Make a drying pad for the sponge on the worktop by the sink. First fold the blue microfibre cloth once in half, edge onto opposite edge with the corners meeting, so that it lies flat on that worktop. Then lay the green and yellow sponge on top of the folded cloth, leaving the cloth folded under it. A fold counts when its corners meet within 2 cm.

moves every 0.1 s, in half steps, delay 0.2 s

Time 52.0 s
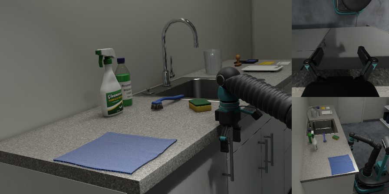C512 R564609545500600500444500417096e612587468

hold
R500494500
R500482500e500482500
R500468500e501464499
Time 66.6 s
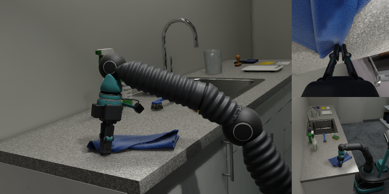C512 R465586500482598490549501413004e559575489

hold
R497504503
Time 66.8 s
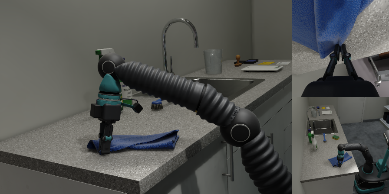C512 R464586501482598490549500413004e558575489

R497498506499502501500
R498478516491510503500
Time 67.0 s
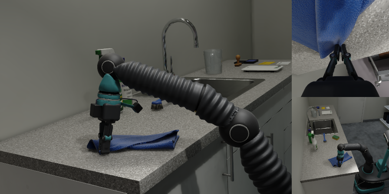C512 R464586501482598490549500413004e558575489

R503456525484520504500
R505448531480524506500
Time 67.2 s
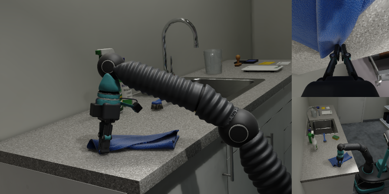C512 R464584502481597488546498411004e557576490

R504452533479524507500
R501462533479524510500
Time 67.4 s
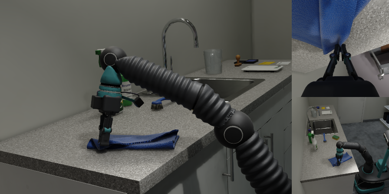C512 R465579505477596483538493408004e554578494

R500468534479526510500
R500472534477526508500
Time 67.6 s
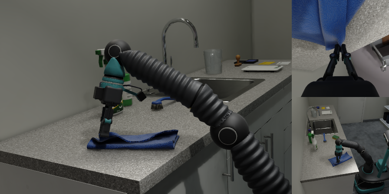C512 R465574509472594478530487406004e553579497

R498478535477526508500
R500482534479526507500
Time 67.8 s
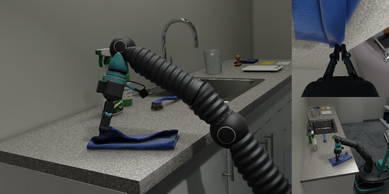C512 R465571513467591473521479405004e553580500

R500486534479524504500
R497496534477524500500
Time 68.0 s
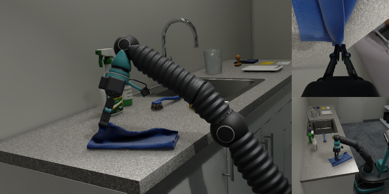C512 R465569516462587469513472405004e555579503

R496502533476524498500
R497508531476524496500
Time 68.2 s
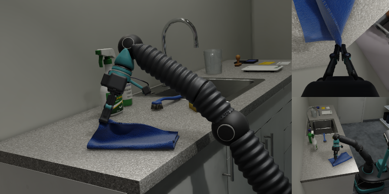C512 R465569520459584466505464407004e555580505

R496512533476524493500
R494516531477524491500
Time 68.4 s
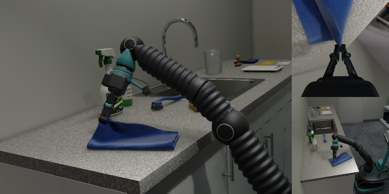C512 R464569523457582462496456410004e556580507

R494518531477522491500
R497514523482516493500
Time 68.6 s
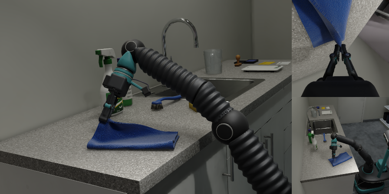C512 R464571527456580459487449415004e556581509

R497508514489510497500
R500502506496506499500
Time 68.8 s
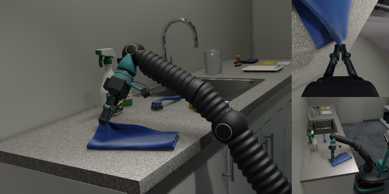C512 R463573530455578456480443420004e556581511

R500500503
hold
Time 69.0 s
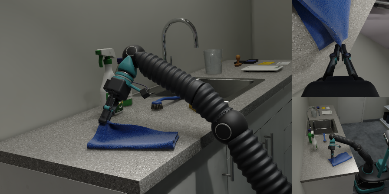C512 R463573531454577455478441422004e557581512

R500502500499500499500
hold
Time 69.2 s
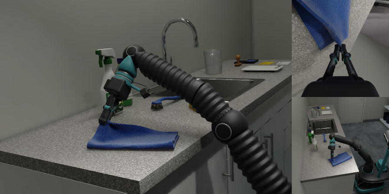C512 R463573531454577456477442422004e556581512

hold
hold
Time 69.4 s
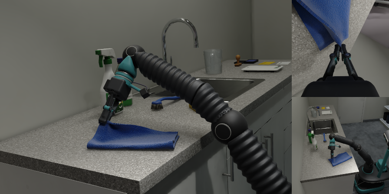C512 R463573531455577455477441422004e556581512

R497510511497502503500
R494522523496502504500
R494528528496502504500
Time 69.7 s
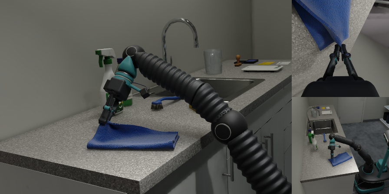C512 R463573531455577455477441422004e557581512

R493528527494502503500
R494528528494502503500
